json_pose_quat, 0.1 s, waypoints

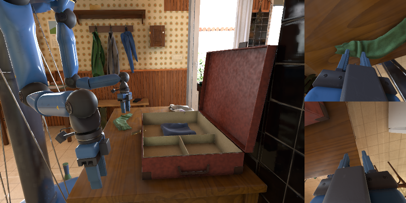R 382 -461 59, 9 -1 -100, -5 -100 0, 40. L 393 227 52, 1 0 -100, -58 -81 0, 36. Base. Camera 518 -887 388, 5 97 -24, 100 -6 -2
{"right": {"position": [0.382, -0.461, 0.059], "rotation": [0.001, 0.999, -0.027, 0.046], "gripper": 0.040}, "left": {"position": [0.393, 0.227, 0.052], "rotation": [0.001, -0.952, 0.306, -0.003], "gripper": 0.036}, "base": [0.000, 0.000, 0.000]}

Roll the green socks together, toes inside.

{"right": {"position": [0.381, -0.460, 0.060]}, "left": {"position": [0.393, 0.227, 0.053], "rotation": [0.001, -0.965, 0.263, -0.004]}, "base": [0.000, -0.001, 0.000]}
